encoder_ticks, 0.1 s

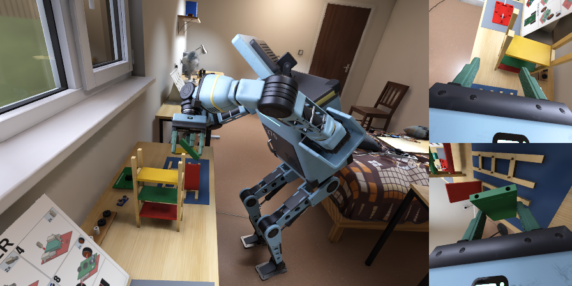R joints 76 36 -33 114 -102 80 50, 523 -105 102, 19 69 -70, 12 -72 -68, 59. L joints 155 10 -118 81 -90 106 -50, 603 180 240, 22 67 -71, 95 -31 0, 76. Torso joints 278. Base. Camera 749 785 581, -33 -84 -44, -94 32 10
2913,2456,1674,3342,882,2957,2619,59,3817,2164,701,2970,1026,3250,1481,76,278,0,0,2048

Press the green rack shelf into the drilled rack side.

2923,2444,1656,3352,868,2945,2535,49,3817,2164,701,2970,1026,3250,1480,76,278,0,0,2048
